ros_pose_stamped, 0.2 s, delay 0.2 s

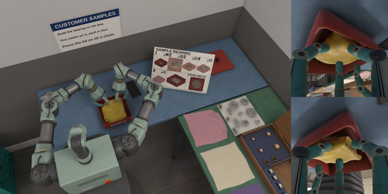R 494 -282 82, -25 21 -95, -87 -49 12, 44, tips 0 -27 146, 31 18 148, -24 14 146. L 496 -185 82, -24 -34 -91, 88 -47 -6, 41, tips 0 27 147, 27 -16 147, -24 -14 147. Base. Camera -441 -119 1560, 50 -19 -84, -35 -94 1
right_pose: {position: {x: 0.4941, y: -0.2823, z: 0.0818}, orientation: {x: -0.846, y: 0.507, z: 0.163, w: 0.025}}
right_gripper: {position: 0.0441}
right_thumb: {thumb_x: 0.0000, thumb_y: -0.0272, thumb_z: 0.1464}
right_index: {index_x: 0.0306, index_y: 0.0179, index_z: 0.1476}
right_middle: {middle_x: -0.0239, middle_y: 0.0136, middle_z: 0.1464}
left_pose: {position: {x: 0.4959, y: -0.1852, z: 0.0816}, orientation: {x: 0.835, y: 0.508, z: -0.196, w: 0.083}}
left_gripper: {position: 0.0411}
left_thumb: {thumb_x: 0.0000, thumb_y: 0.0270, thumb_z: 0.1466}
left_index: {index_x: 0.0273, index_y: -0.0156, index_z: 0.1470}
left_middle: {middle_x: -0.0236, middle_y: -0.0136, middle_z: 0.1466}
base: {forward: 0.0000, left: 0.0000, turn_left: 0.000}

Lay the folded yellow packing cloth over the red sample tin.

right_pose: {position: {x: 0.5058, y: -0.2932, z: 0.1246}, orientation: {x: -0.846, y: 0.507, z: 0.165, w: 0.026}}
right_gripper: {position: 0.0420}
right_thumb: {thumb_x: 0.0000, thumb_y: -0.0270, thumb_z: 0.1463}
right_index: {index_x: 0.0255, index_y: 0.0151, index_z: 0.1465}
right_middle: {middle_x: -0.0240, middle_y: 0.0138, middle_z: 0.1463}
left_pose: {position: {x: 0.5069, y: -0.1692, z: 0.1232}, orientation: {x: 0.835, y: 0.507, z: -0.197, w: 0.084}}
left_gripper: {position: 0.0386}
left_thumb: {thumb_x: 0.0000, thumb_y: 0.0269, thumb_z: 0.1468}
left_index: {index_x: 0.0243, index_y: -0.0136, index_z: 0.1470}
left_middle: {middle_x: -0.0237, middle_y: -0.0135, middle_z: 0.1465}
base: {forward: 0.0000, left: -0.0001, turn_left: 0.000}
